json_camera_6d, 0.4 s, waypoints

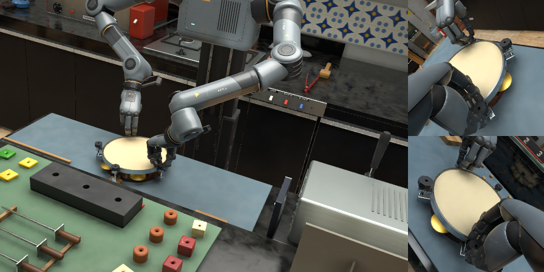R -252 -23 1511, -13 86 49, -2 50 -87, 16, tips 16 31 123, 25 62 124, 6 65 124, -13 42 57. L -133 89 1343, -13 87 48, 71 42 -57, 15, tips 16 -30 123, 25 -64 125, 6 -59 123, -13 -42 57. Base. Camera 815, 14 -87 -48
{"right": {"position": [-0.252, -0.023, 1.511], "rotation": [0.992, 0.119, 0.049, -0.016, 0.496, -0.868], "gripper": 0.016, "thumb": [0.016, 0.031, 0.123], "index": [0.025, 0.062, 0.124], "middle": [0.006, 0.065, 0.124], "ring": [-0.013, 0.042, 0.057]}, "left": {"position": [-0.133, 0.089, 1.343], "rotation": [0.694, -0.266, 0.669, 0.708, 0.418, -0.569], "gripper": 0.015, "thumb": [0.016, -0.030, 0.123], "index": [0.025, -0.064, 0.125], "middle": [0.006, -0.059, 0.123], "ring": [-0.013, -0.042, 0.057]}, "base": [0.000, 0.000, 0.000]}

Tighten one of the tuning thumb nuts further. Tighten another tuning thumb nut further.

{"right": {"position": [-0.252, -0.022, 1.510], "rotation": [0.989, 0.076, 0.124, 0.070, 0.500, -0.863], "gripper": 0.003, "thumb": [0.016, 0.032, 0.123], "index": [0.025, 0.062, 0.124], "middle": [0.006, 0.064, 0.124], "ring": [-0.013, 0.041, 0.058]}, "left": {"position": [-0.134, 0.087, 1.345], "rotation": [0.631, -0.302, 0.715, 0.765, 0.396, -0.508], "gripper": 0.002, "thumb": [0.016, -0.031, 0.123], "index": [0.025, -0.064, 0.125], "middle": [0.006, -0.060, 0.123], "ring": [-0.013, -0.041, 0.058]}, "base": [0.000, 0.000, 0.000]}
